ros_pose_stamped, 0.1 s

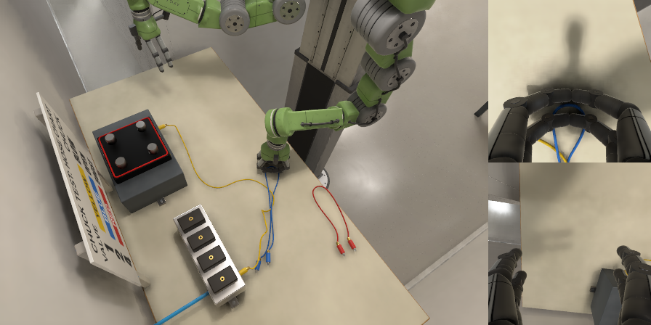R 377 -416 186, 0 0 -100, 0 100 0, 126, tips 18 -74 147, 18 74 147, -18 74 147, -18 -74 147. L 285 126 -2, 1 1 -100, -75 66 0, 0, tips 18 8 130, 18 -4 131, -18 -6 131, -18 6 131. Base. Camera 700 440 895, -34 -38 -86, -76 65 1
right_pose: {position: {x: 0.3773, y: -0.4159, z: 0.1864}, orientation: {x: 0.000, y: -1.000, z: 0.000, w: 0.000}}
right_gripper: {position: 0.1261}
right_thumb: {thumb_x: 0.0184, thumb_y: -0.0738, thumb_z: 0.1467}
right_index: {index_x: 0.0184, index_y: 0.0736, index_z: 0.1467}
right_middle: {middle_x: -0.0184, middle_y: 0.0736, middle_z: 0.1467}
right_ring: {ring_x: -0.0184, ring_y: -0.0736, ring_z: 0.1467}
left_pose: {position: {x: 0.2854, y: 0.1261, z: -0.0021}, orientation: {x: -0.412, y: 0.911, z: 0.003, w: 0.004}}
left_gripper: {position: 0.0000}
left_thumb: {thumb_x: 0.0182, thumb_y: 0.0078, thumb_z: 0.1304}
left_index: {index_x: 0.0184, index_y: -0.0041, index_z: 0.1306}
left_middle: {middle_x: -0.0184, middle_y: -0.0055, middle_z: 0.1312}
left_ring: {ring_x: -0.0184, ring_y: 0.0056, ring_z: 0.1311}
base: {forward: 0.0000, left: 0.0000, turn_left: 0.000}

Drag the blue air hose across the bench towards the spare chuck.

right_pose: {position: {x: 0.3772, y: -0.4157, z: 0.1865}, orientation: {x: 0.000, y: -1.000, z: 0.000, w: 0.000}}
left_pose: {position: {x: 0.2812, y: 0.1211, z: -0.0025}, orientation: {x: -0.420, y: 0.908, z: 0.001, w: 0.003}}
left_thumb: {thumb_x: 0.0182, thumb_y: 0.0043, thumb_z: 0.1283}
left_index: {index_x: 0.0184, index_y: 0.0012, index_z: 0.1274}
left_middle: {middle_x: -0.0184, middle_y: 0.0016, middle_z: 0.1276}
left_ring: {ring_x: -0.0184, ring_y: -0.0014, ring_z: 0.1276}
base: {forward: 0.0000, left: -0.0001, turn_left: 0.000}
